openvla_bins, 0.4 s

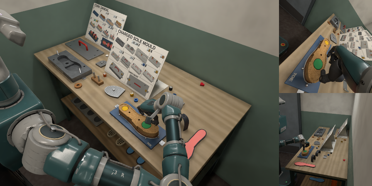R 39 123 889, 4 67 74, -70 -51 50, 33, tips 16 14 109, 15 80 110, 6 44 74, -10 40 66, -21 39 60. Base. Camera 772, -1 -74 -68

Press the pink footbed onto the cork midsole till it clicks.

178 137 100 121 126 130 97 127 126 130 128 130 131 128 128 128 128 128 128 128 128 128 128 128 128
